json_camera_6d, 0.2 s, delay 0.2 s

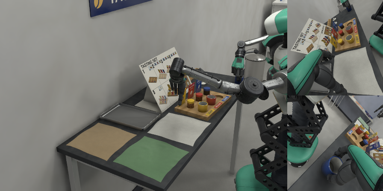R 647 -118 2139, 2 91 42, -34 40 -85, 49, tips 15 14 124, 24 78 125, 6 78 125, -10 40 62, -21 39 56. L 178 11 1520, 3 90 42, -16 42 -89, 96, tips 15 12 123, 21 -106 124, 4 -106 125, -13 -107 122, -28 -104 102. Base. Camera 1676, -3 -91 -42
{"right": {"position": [0.647, -0.118, 2.139], "rotation": [0.941, 0.121, -0.316, -0.338, 0.404, -0.850], "gripper": 0.049, "thumb": [0.015, 0.014, 0.124], "index": [0.024, 0.078, 0.125], "middle": [0.006, 0.078, 0.125], "ring": [-0.010, 0.040, 0.062], "little": [-0.021, 0.039, 0.056]}, "left": {"position": [0.178, 0.011, 1.520], "rotation": [0.986, 0.047, -0.160, -0.164, 0.423, -0.891], "gripper": 0.096, "thumb": [0.015, 0.012, 0.123], "index": [0.021, -0.106, 0.124], "middle": [0.004, -0.106, 0.125], "ring": [-0.013, -0.107, 0.122], "little": [-0.028, -0.104, 0.102]}, "base": [0.000, 0.000, 0.000]}

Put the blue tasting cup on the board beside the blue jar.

{"right": {"position": [0.648, -0.121, 2.137], "rotation": [0.941, 0.121, -0.316, -0.338, 0.404, -0.850], "gripper": 0.034, "thumb": [0.016, 0.035, 0.120], "index": [0.023, 0.066, 0.123], "middle": [0.006, 0.066, 0.122], "ring": [-0.010, 0.040, 0.058], "little": [-0.021, 0.040, 0.053]}, "left": {"position": [0.178, 0.011, 1.520], "rotation": [0.986, 0.047, -0.160, -0.164, 0.423, -0.891], "gripper": 0.096, "thumb": [0.015, 0.012, 0.123], "index": [0.021, -0.106, 0.124], "middle": [0.004, -0.106, 0.125], "ring": [-0.013, -0.107, 0.122], "little": [-0.028, -0.104, 0.102]}, "base": [0.000, 0.000, 0.000]}
